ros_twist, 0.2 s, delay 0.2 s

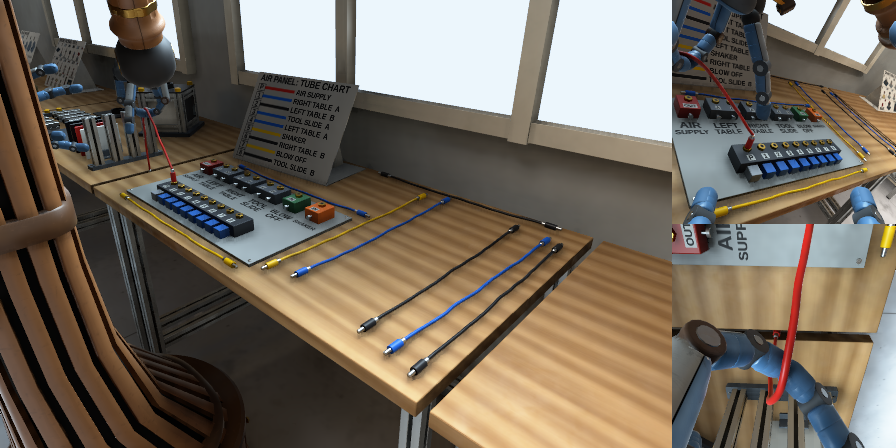R 329 324 191, 4 6 -100, -73 69 1, 0, tips 0 -8 163, 131 0 168, 1 7 163, -132 0 169. L 122 298 244, 84 -55 2, -19 -26 95, 195, tips 0 110 179, 110 0 179, 0 -109 179, -109 0 179. Camera -220 -1006 505, 63 64 -44, 72 -70 0

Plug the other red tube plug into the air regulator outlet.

right_twist: {linear: {x: 0.005, y: 0.001, z: 0.054}, angular: {x: 0.10, y: -0.08, z: 0.04}}
right_gripper: {position: 0.000}
right_thumb: {thumb_x: 0.000, thumb_y: 0.000, thumb_z: 0.000}
right_index: {index_x: 0.009, index_y: 0.000, index_z: -0.003}
right_middle: {middle_x: 0.000, middle_y: 0.000, middle_z: 0.000}
right_ring: {ring_x: 0.000, ring_y: 0.000, ring_z: 0.000}
left_twist: {linear: {x: 0.000, y: 0.000, z: 0.000}, angular: {x: 0.00, y: 0.00, z: 0.00}}
left_gripper: {position: 0.195}
left_thumb: {thumb_x: 0.000, thumb_y: 0.000, thumb_z: 0.000}
left_index: {index_x: 0.000, index_y: 0.000, index_z: 0.000}
left_middle: {middle_x: 0.000, middle_y: 0.000, middle_z: 0.000}
left_ring: {ring_x: 0.000, ring_y: 0.000, ring_z: 0.000}
